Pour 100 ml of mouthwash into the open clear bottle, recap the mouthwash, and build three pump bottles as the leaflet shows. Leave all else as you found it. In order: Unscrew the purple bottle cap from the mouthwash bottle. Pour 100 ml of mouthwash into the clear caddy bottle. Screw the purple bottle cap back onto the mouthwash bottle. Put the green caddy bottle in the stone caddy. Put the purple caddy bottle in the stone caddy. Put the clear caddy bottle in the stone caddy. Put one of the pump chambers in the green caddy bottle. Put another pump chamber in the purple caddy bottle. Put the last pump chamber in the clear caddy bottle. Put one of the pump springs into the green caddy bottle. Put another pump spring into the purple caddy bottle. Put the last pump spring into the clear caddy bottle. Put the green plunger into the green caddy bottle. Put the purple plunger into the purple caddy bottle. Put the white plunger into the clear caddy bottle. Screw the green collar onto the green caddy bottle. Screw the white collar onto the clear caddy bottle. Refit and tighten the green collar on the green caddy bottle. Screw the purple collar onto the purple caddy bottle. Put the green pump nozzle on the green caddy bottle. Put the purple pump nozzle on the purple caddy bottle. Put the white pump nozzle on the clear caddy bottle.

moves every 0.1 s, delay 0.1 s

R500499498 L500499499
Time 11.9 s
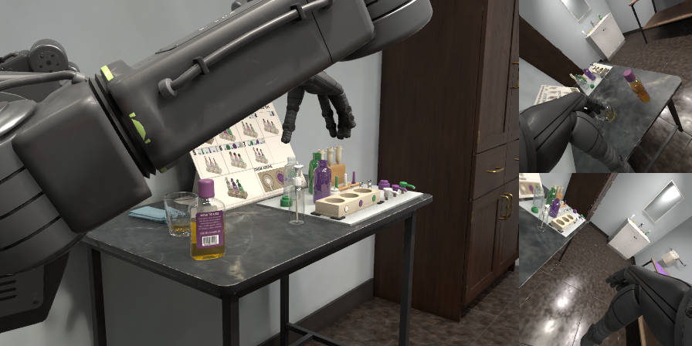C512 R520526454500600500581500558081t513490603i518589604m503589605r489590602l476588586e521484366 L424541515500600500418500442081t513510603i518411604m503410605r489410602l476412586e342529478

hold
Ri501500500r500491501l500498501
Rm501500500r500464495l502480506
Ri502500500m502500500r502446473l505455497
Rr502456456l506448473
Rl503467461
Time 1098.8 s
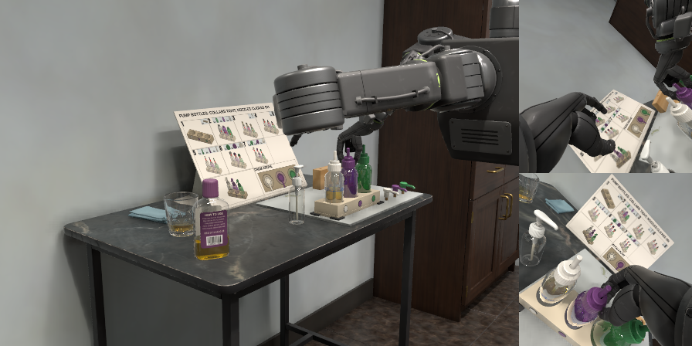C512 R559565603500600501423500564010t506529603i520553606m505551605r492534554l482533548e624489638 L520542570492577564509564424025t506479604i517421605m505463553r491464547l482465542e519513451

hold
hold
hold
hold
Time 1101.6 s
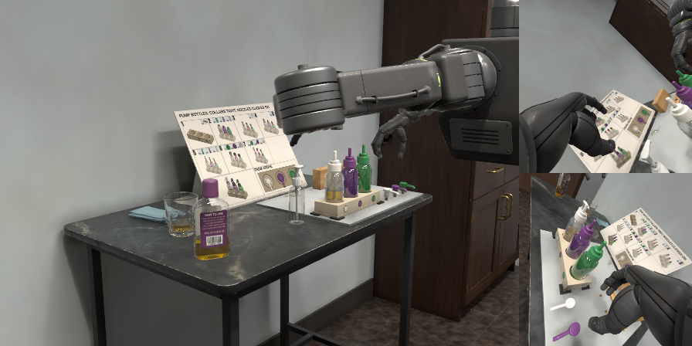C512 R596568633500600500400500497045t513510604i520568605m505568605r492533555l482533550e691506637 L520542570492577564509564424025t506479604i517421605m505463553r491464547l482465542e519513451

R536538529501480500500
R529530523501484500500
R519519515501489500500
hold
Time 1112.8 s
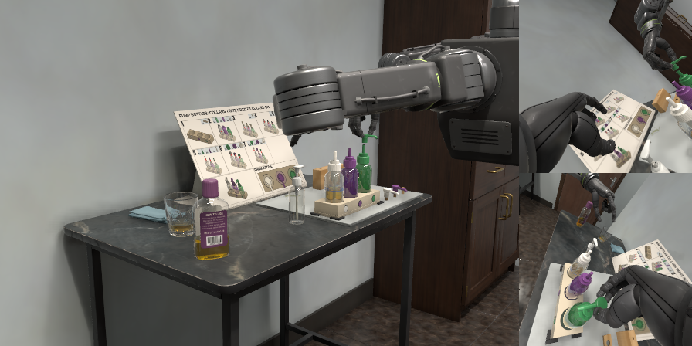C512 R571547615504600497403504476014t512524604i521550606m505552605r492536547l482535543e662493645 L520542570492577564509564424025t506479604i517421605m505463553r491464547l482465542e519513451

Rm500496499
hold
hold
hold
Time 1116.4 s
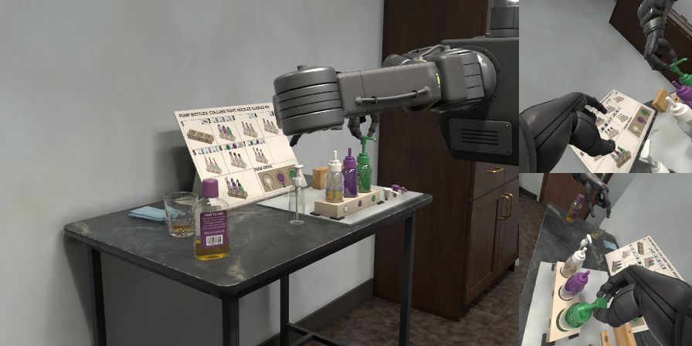C512 R570548615500600501401500486014t512524604i521550606m506552605r492536547l482535543e663493645 L520542570492577564509564424025t506479604i517421605m505463553r491464547l482465542e519513451

R501504499
R501503500t502511497
Rt503513496i498492497m500495498
Rt503514495i498491497m500494497
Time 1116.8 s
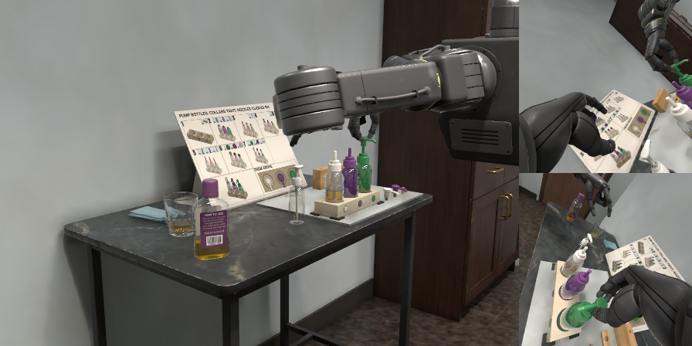C512 R570549615500600501401500486014t513524604i521550606m506552605r492536547l482535543e663494645 L520542570492577564509564424025t506479604i517421605m505463553r491464547l482465542e519513451

Rt502515495
hold
hold
hold
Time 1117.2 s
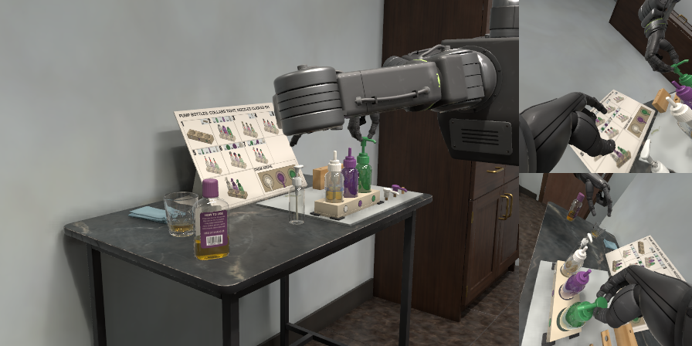C512 R570549615500600501401500486014t513525604i521550606m506552605r492536547l482535543e663494645 L520542570492577564509564424025t506479604i517421605m505463553r491464547l482465542e519513451

hold
hold
hold
hold
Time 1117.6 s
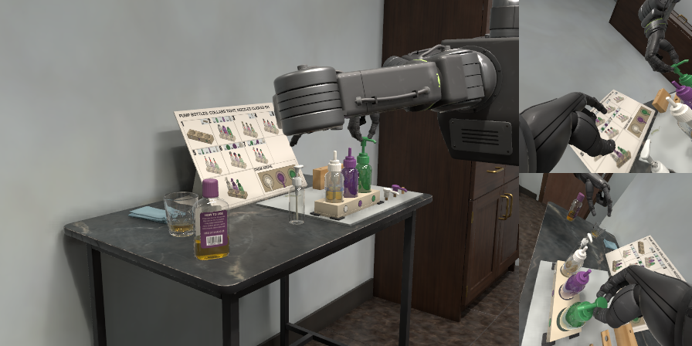C512 R570549615500600501401500486014t513525604i521550606m506552605r492536547l482535543e663494645 L520542570492577564509564424025t506479604i517421605m505463553r491464547l482465542e519513451

R501504499
R501507499
R501509499
R501510500
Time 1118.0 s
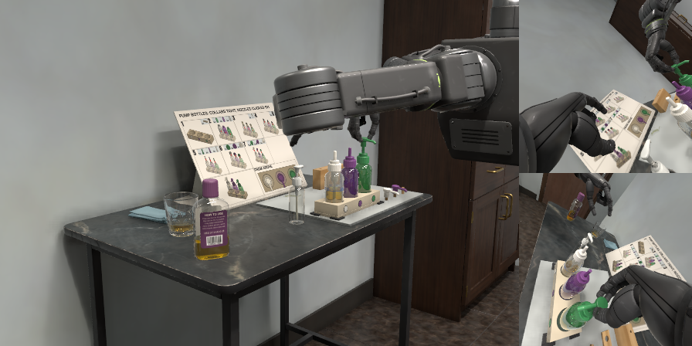C512 R570550615500600501401500486014t513525604i521550606m506552604r492536547l482535543e662494645 L520542570492577564509564424025t506479604i517421605m505463553r491464547l482465542e519513451

R501510500
R501510501
R501508501
hold
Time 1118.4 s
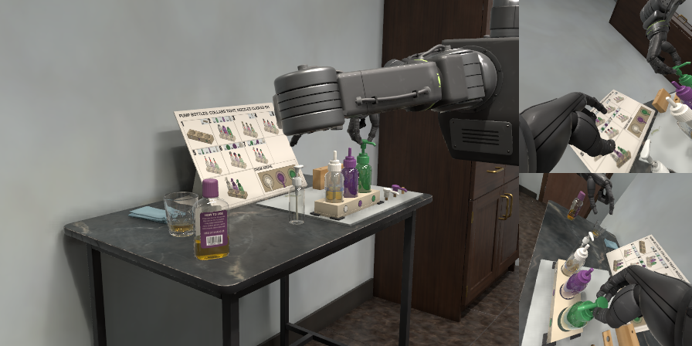C512 R570551615500600501401500486014t513524604i521550606m506552604r492536547l482535543e662495645 L520542570492577564509564424025t506479604i517421605m505463553r491464547l482465542e519513451

R502504500m499496499
R501501500
R501499501
R501498501
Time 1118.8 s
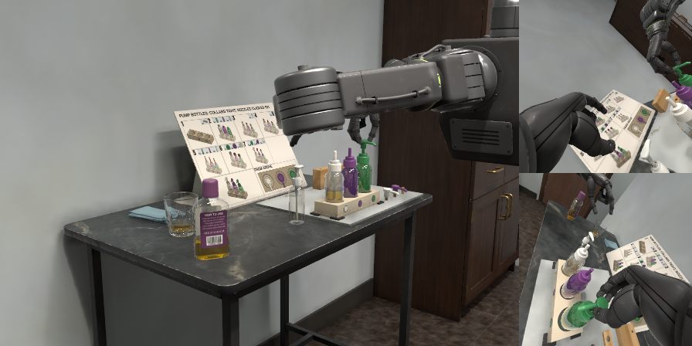C512 R570551615500600501401500486014t513525604i521550606m505552604r492536547l482535543e662495645 L520542570492577564509564424025t506479604i517421605m505463553r491464547l482465542e519513451

R501498500
hold
hold
hold
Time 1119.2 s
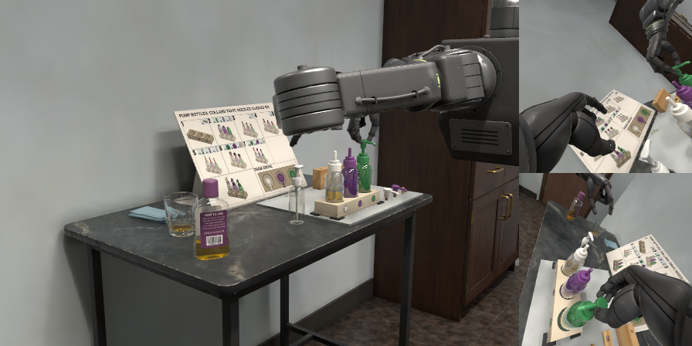C512 R570551615500600501401500486014t513525604i521550606m505552605r492536547l482535543e662495645 L520542570492577564509564424025t506479604i517421605m505463553r491464547l482465542e519513451

hold
hold
hold
hold
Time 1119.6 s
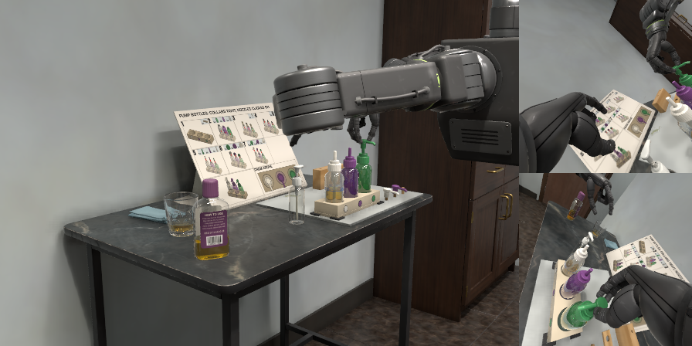C512 R570551615500600501401500486014t513525604i521550606m505552605r492536547l482535543e662495645 L520542570492577564509564424025t506479604i517421605m505463553r491464547l482465542e519513451

hold
hold
hold
hold
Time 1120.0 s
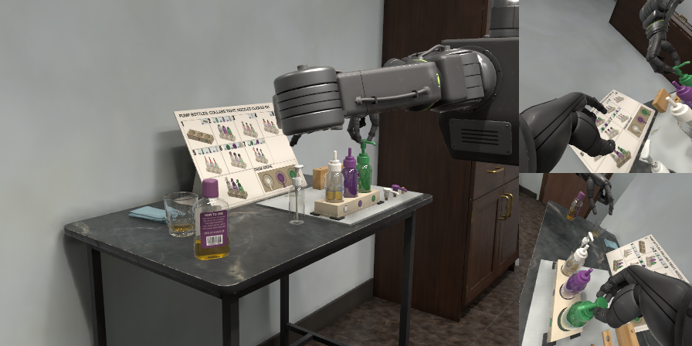C512 R570551615500600501401500486014t513525604i521550606m505552605r492536547l482535543e662495645 L520542570492577564509564424025t506479604i517421605m505463553r491464547l482465542e519513451

hold
hold
hold
hold
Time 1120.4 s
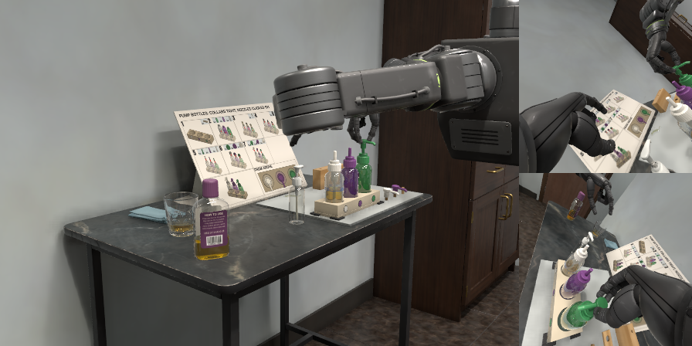C512 R570551615500600501401500486014t513525604i521550606m505552605r492536547l482535543e662495645 L520542570492577564509564424025t506479604i517421605m505463553r491464547l482465542e519513451

hold
hold
hold
hold
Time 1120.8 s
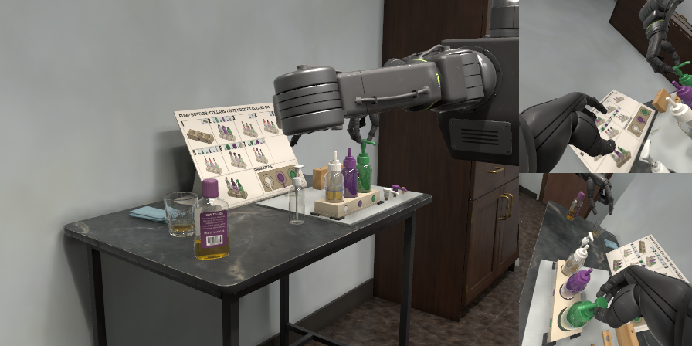C512 R570551615500600501401500486014t513525604i521550606m505552605r492536547l482535543e662495645 L520542570492577564509564424025t506479604i517421605m505463553r491464547l482465542e519513451

hold
Rt501514496i497490496m500494498
hold
hold
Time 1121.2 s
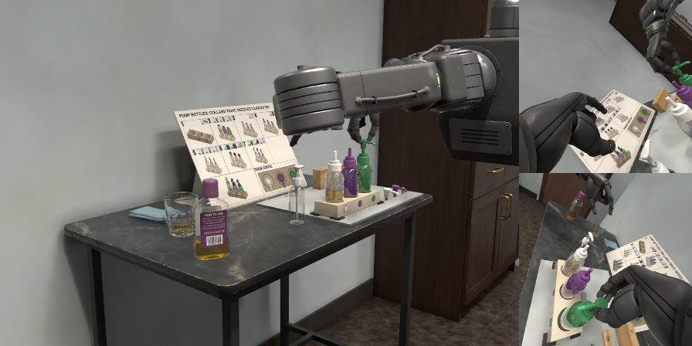C512 R570550615500600501401500486014t512525604i520550606m505552605r492536547l482535543e662495645 L520542570492577564509564424025t506479604i517421605m505463553r491464547l482465542e519513451

hold
hold
Rt501511497i499493498m501497499
hold
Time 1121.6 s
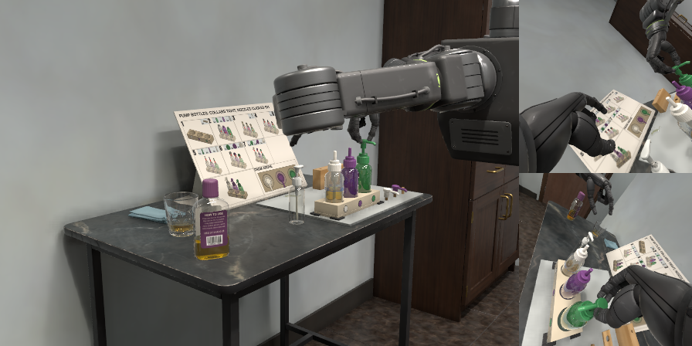C512 R570550615500600501401500486014t512524604i519550606m505552605r492536547l482535543e662495645 L520542570492577564509564424025t506479604i517421605m505463553r491464547l482465542e519513451

hold
hold
hold
hold
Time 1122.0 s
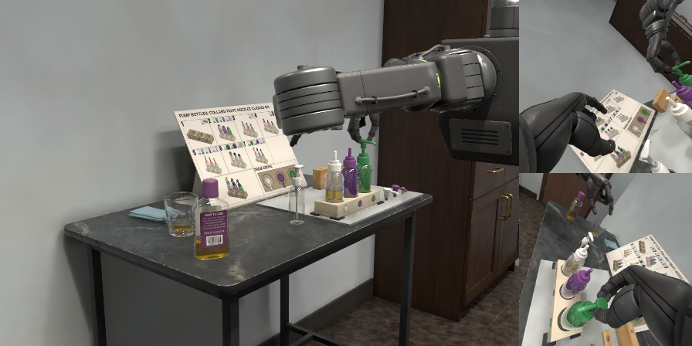C512 R570550615500600501401500486014t512524604i520550606m506552605r492536547l482535543e662495645 L520542570492577564509564424025t506479604i517421605m505463553r491464547l482465542e519513451

hold
hold
hold
hold
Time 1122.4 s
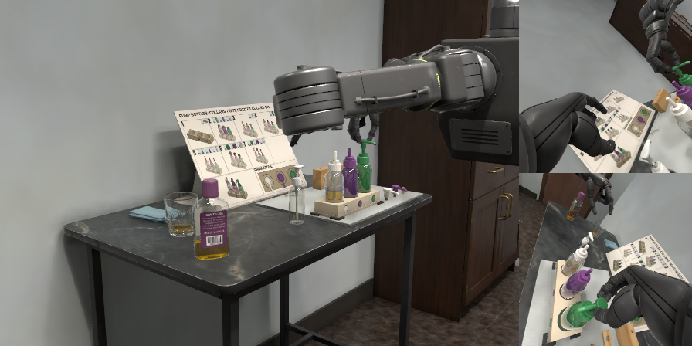C512 R570550615500600501401500486014t512524604i520550606m506552605r492536547l482535543e662495645 L520542570492577564509564424025t506479604i517421605m505463553r491464547l482465542e519513451

hold
hold
hold
hold
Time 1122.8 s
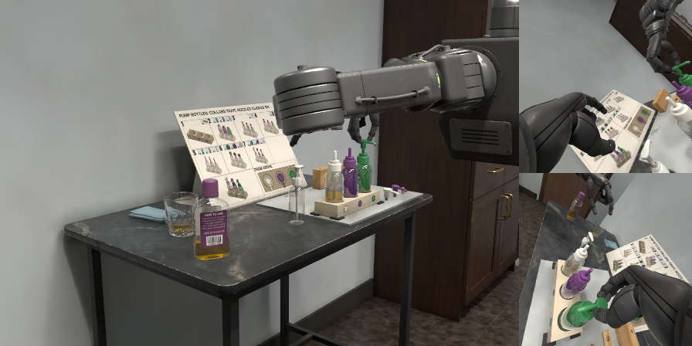C512 R570550615500600501401500486014t512524604i520550606m506552605r492536547l482535543e662495645 L520542570492577564509564424025t506479604i517421605m505463553r491464547l482465542e519513451

hold
Rt502511498m499496499
hold
hold
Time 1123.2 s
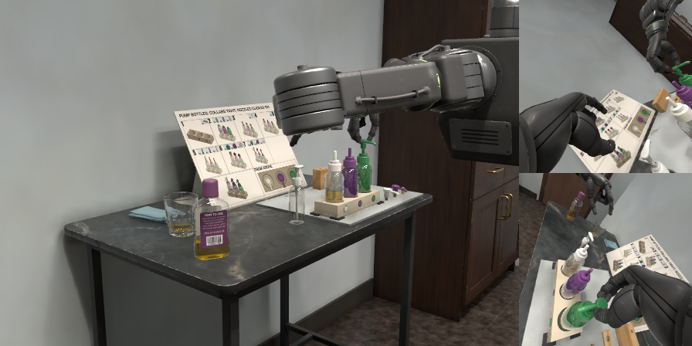C512 R570550615500600501401500486014t512524604i520550606m505552605r492536547l482535543e662495645 L520542570492577564509564424025t506479604i517421605m505463553r491464547l482465542e519513451

Rt502508498i499495498m500497499
R501500500t501503499i500498499m500499499
Rt500499500i500501500m500501500
Rt500499500i500501500m500502500
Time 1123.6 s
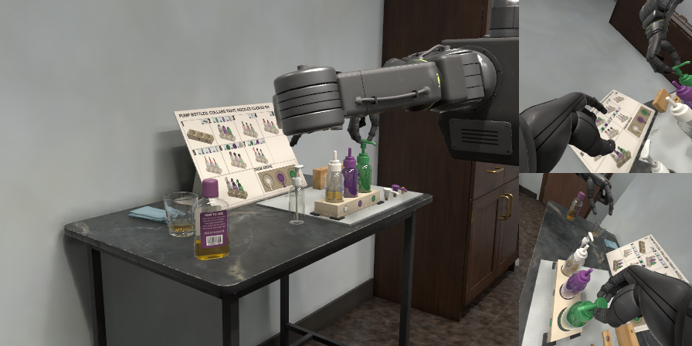C512 R570550615500600501401500486016t512523605i520551606m505553605r492536547l482535543e662495645 L520542570492577564509564424025t506479604i517421605m505463553r491464547l482465542e519513451

Rt500498500i499502500m500502500
Rt500498500i500502500m500503500
Rt500495500i500507500m500505500r500499501l500499501
Rt500492500i500512500m500509500r500500503
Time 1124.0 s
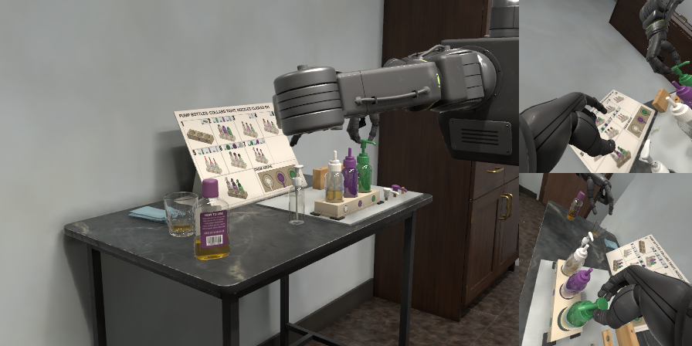C512 R570551615500600501401500486022t512521605i520554606m505557605r492536547l482535543e662495645 L520542570492577564509564424025t506479604i517421605m505463553r491464547l482465542e519513451

Rt500494500r500499504l500498504
Ri500506499l500499503
Ri500501499r500498505l501499505
hold
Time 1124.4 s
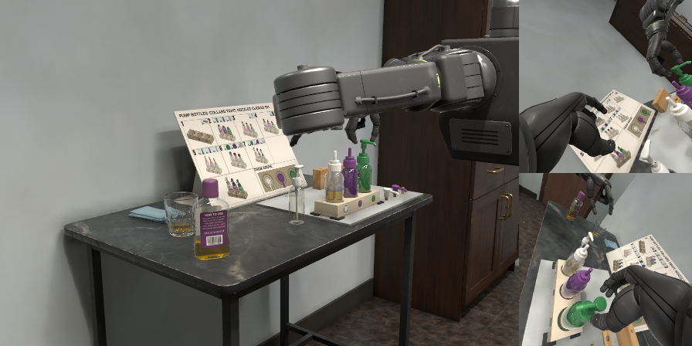C512 R570551615500600501401500486036t512515605i519564605m505564605r492535552l482533547e662495645 L520542570492577564509564424025t506479604i517421605m505463553r491464547l482465542e519513451

hold
Rr500500502l500500501
R502498500l500500501
R507489503
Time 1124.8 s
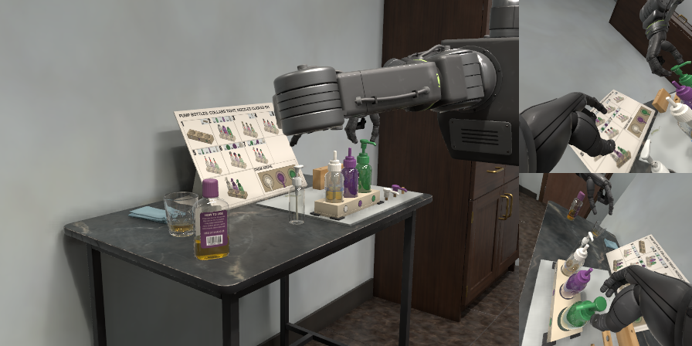C512 R570550615500600501401500486037t512515605i519564605m505564605r492534555l482533550e662495645 L520542570492577564509564424025t506479604i517421605m505463553r491464547l482465542e519513451

R515480508500499500500
R529477517500497500500e537500493
R542483524500495500500e550508489
R546505527499495500500e552517487
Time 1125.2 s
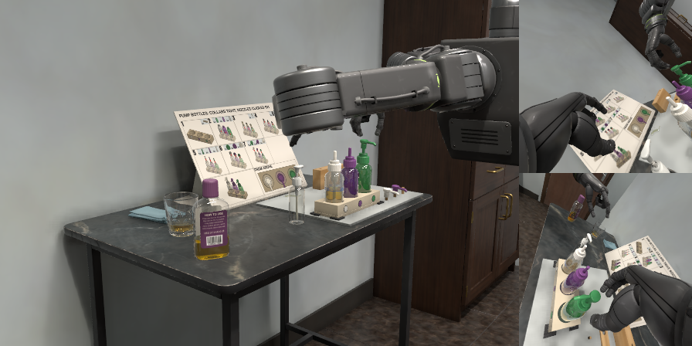C512 R577545620500600501401500483037t512515605i519564605m505564605r492534556l482533550e672495643 L520542570492577564509564424025t506479604i517421605m505463553r491464547l482465542e519513451

R543528525499496500500
R535548521499497500500
R529558517500497499500
R525563514
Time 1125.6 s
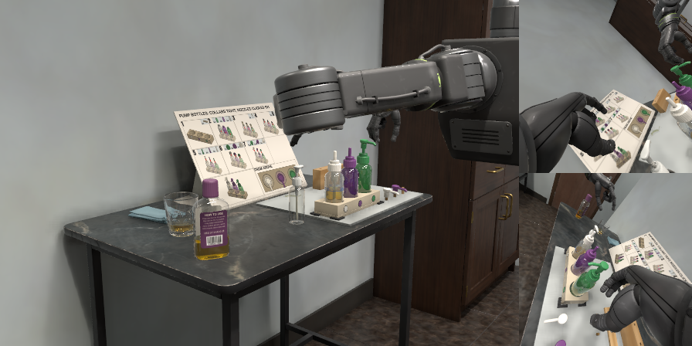C512 R589556627499600500402499479037t512515605i519564605m505564605r492534556l482533550e685503640 L520542570492577564509564424025t506479604i517421605m505463553r491464547l482465542e519513451

R524564513501498499500
R523562512500498500500
R521558510500498500500
R515549507
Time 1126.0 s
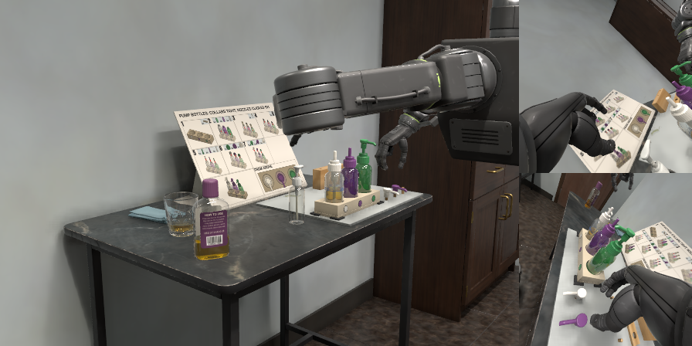C512 R596577632500600500403500477037t512515605i519564605m505564605r492534556l482533550e688508638 L520542570492577564509564424025t506479604i517421605m505463553r491464547l482465542e519513451

R509539504501499500500
R504524501
R502512500
hold
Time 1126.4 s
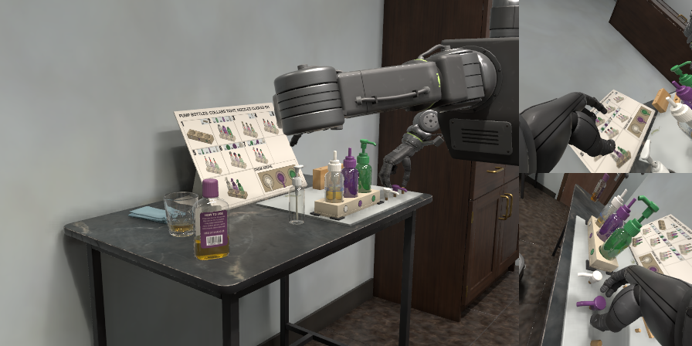C512 R598587633500600500403500476037t512515605i519564605m505564605r492534556l482533550e687510639 L520542570492577564509564424025t506479604i517421605m505463553r491464547l482465542e519513451

hold
hold
hold
hold
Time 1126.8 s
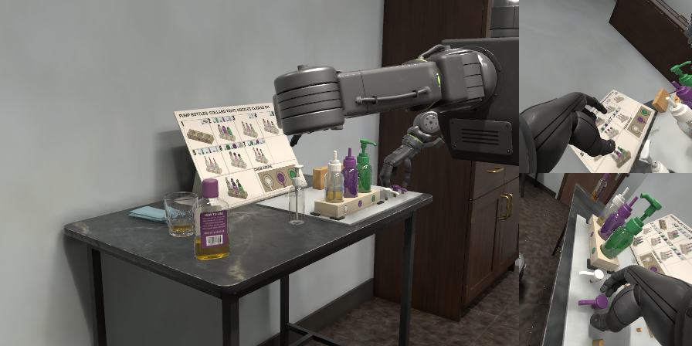C512 R599587633500600500403500476037t512515605i519564605m505564605r492534556l482533550e687510639 L520542570492577564509564424025t506479604i517421605m505463553r491464547l482465542e519513451

R499499499
hold
hold
hold
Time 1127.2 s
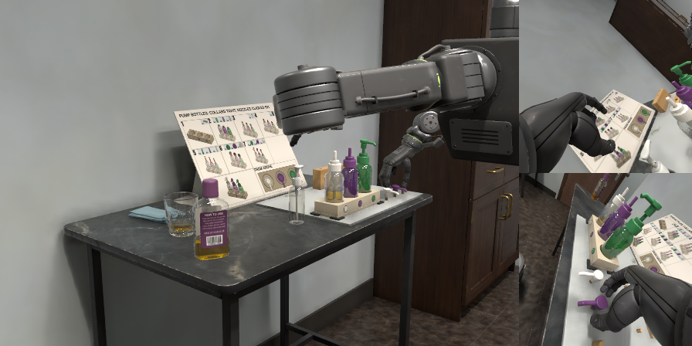C512 R598587633500600500403500476037t512515605i519564605m505564605r492534556l482533550e687510639 L520542570492577564509564424025t506479604i517421605m505463553r491464547l482465542e519513451

hold
hold
hold
hold
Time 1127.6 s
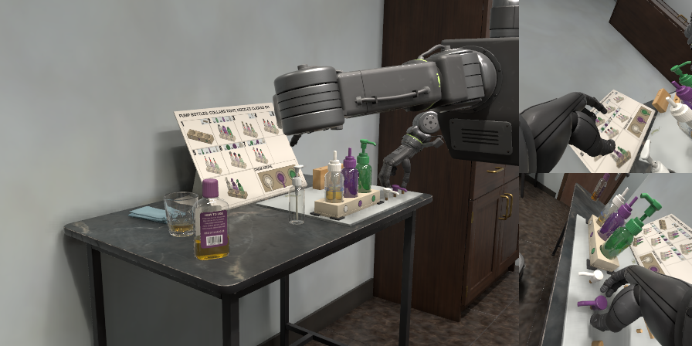C512 R598587633500600500403500476037t512515605i519564605m505564605r492534556l482533550e687510639 L520542570492577564509564424025t506479604i517421605m505463553r491464547l482465542e519513451

hold
hold
hold
hold
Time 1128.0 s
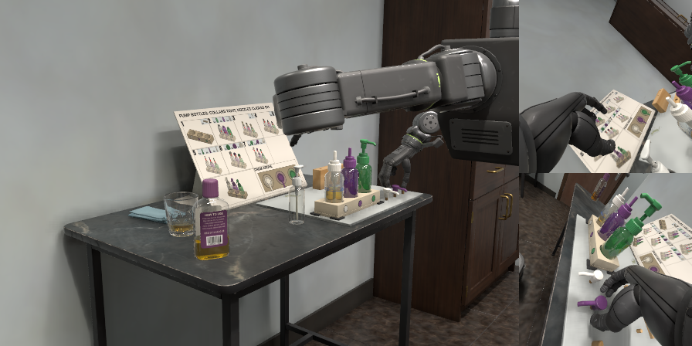C512 R598587633500600500403500476037t512515605i519564605m505564605r492534556l482533550e687510639 L520542570492577564509564424025t506479604i517421605m505463553r491464547l482465542e519513451

hold
hold
hold
hold
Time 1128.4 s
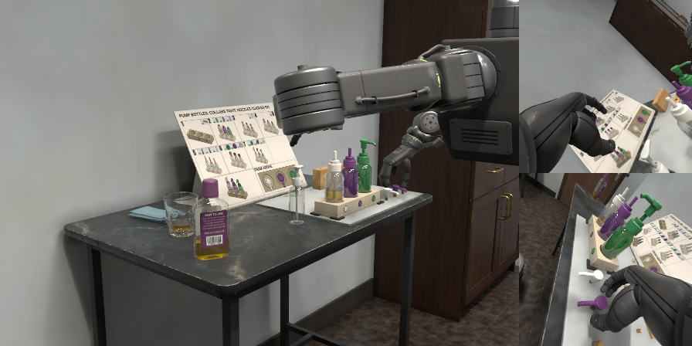C512 R598587633500600500403500476037t512515605i519564605m505564605r492534556l482533550e687510639 L520542570492577564509564424025t506479604i517421605m505463553r491464547l482465542e519513451

Rt500506500i500496500m500495500
hold
Ri500496500m500495500
Rt500505500i500496500m500495500
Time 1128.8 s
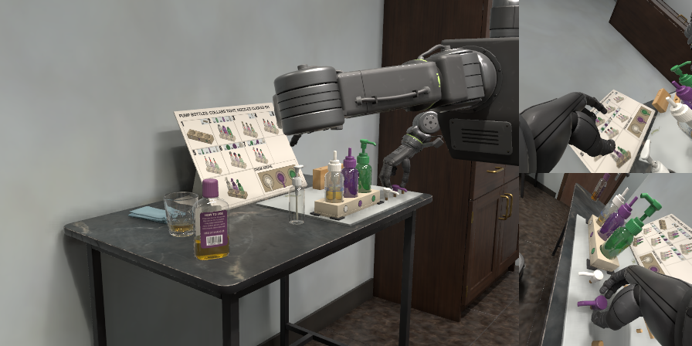C512 R598587633500600500403500476027t512520605i519560605m505559605r492534556l482533550e687510639 L520542570492577564509564424025t506479604i517421605m505463553r491464547l482465542e519513451

Rt500505500i500496500m500495500
Rt500505500i500496500m500495500
Rt500505500i500496500m500495500
Rt500505500i500496500m500495500
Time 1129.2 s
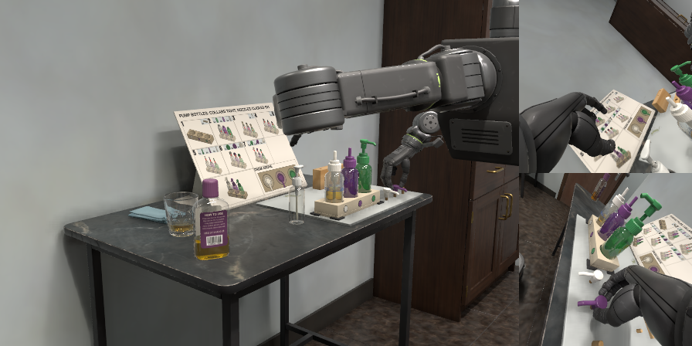C512 R598587633500600500403500476018t512524605i519555605m505554606r492534556l482533550e687510639 L520542570492577564509564424025t506479604i517421605m505463553r491464547l482465542e519513451

Rt500500499i500496500m500500499
Rt501505499i500499500m500498499
Rt501511497i500498499m500495498r500500498l500500499
Rt502515495i499495498m500493497l500500498
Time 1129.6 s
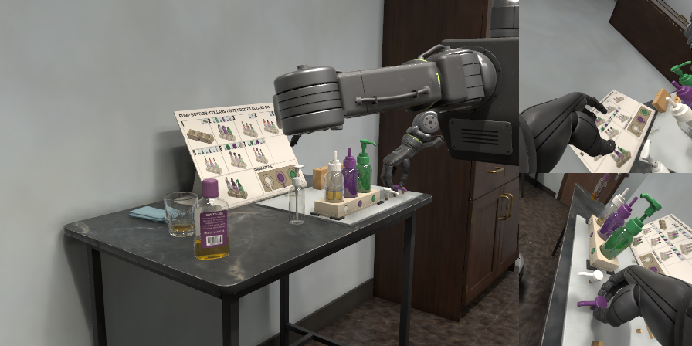C512 R598587633500600500403500476016t512525605i520554605m505553605r492534555l482533550e687510639 L520542570492577564509564424025t506479604i517421605m505463553r491464547l482465542e519513451

R500493499t501512497i499495499m500494498r500500497l501500498
R498480497i499495499m500493498l501500498
R493465493t501510497r500500498l501500498
R485452488499500499500t501511497r500500498l500500498
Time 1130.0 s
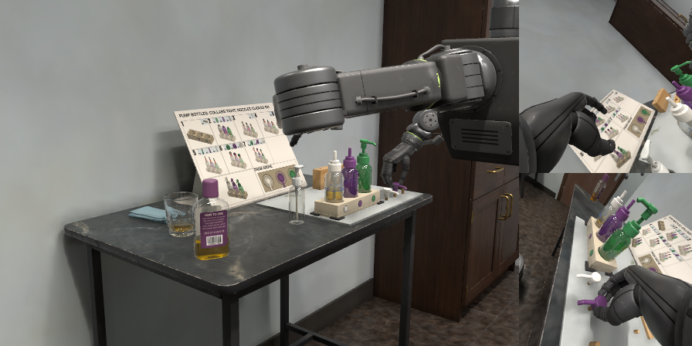C512 R597582632500600500403500476015t513526605i520554605m505553606r492534552l483533547e688509639 L520542570492577564509564424025t506479604i517421605m505463553r491464547l482465542e519513451

R479445483
R475441480t500512496i499494498r500500498l500500498
R473440478t501514496m499493497r500500498
R473439478499500499500t501515495i499493498m499492497r500500498l500501498e475477509
